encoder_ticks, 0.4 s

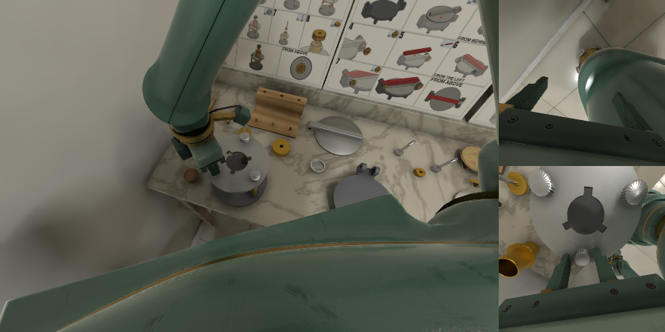R joints 137 -11 -133 112 138 -44 174, 341 20 964, 0 -2 -100, -96 -26 0, 38. L joints -14 14 -27 63 15 -45 39, 118 235 468, 0 0 -100, 0 -100 0, 110. Torso joints 336. Base. Head -15 64. Camera 127 -16 1351, 42 -11 -90, -26 -97 0
3603,1922,534,3318,3615,1552,4023,38,1891,2208,1739,2767,2223,1539,2492,110,336,0,0,2048,1878,2775

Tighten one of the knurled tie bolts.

3549,1968,578,3317,3546,1475,3821,38,1891,2208,1739,2767,2223,1539,2492,110,336,0,0,2048,1878,2774
